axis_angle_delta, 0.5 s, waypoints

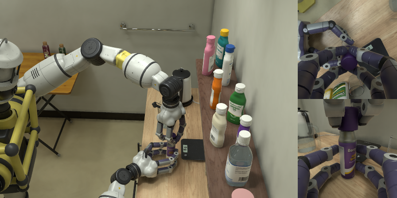R 845 95 62, 81 57 -11, 57 -82 0, 40, tips 30 -32 234, 29 34 234, -29 34 234, -29 -33 234. L 849 92 173, 5 4 -100, 69 72 7, 3, tips 30 15 232, 29 -13 231, -29 -8 231, -29 12 232. Camera 603 -1270 1439, 8 80 -59, 100 -9 0

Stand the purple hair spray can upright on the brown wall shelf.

right position: 0.0 0.0 0.0; gripper: 2.5; thumb: 0.0 1.9 -0.7; index: 0.0 -2.6 -0.8; middle: 0.0 -2.7 -0.9; ring: 0.0 2.6 -0.9
left position: -0.2 0.2 -0.4; rotation: -0.88 -0.47 -0.02 1.4; gripper: 0.0; thumb: -0.1 -1.2 -0.6; index: 0.0 2.1 -1.0; middle: 0.0 1.6 -0.8; ring: 0.0 -2.0 -0.9
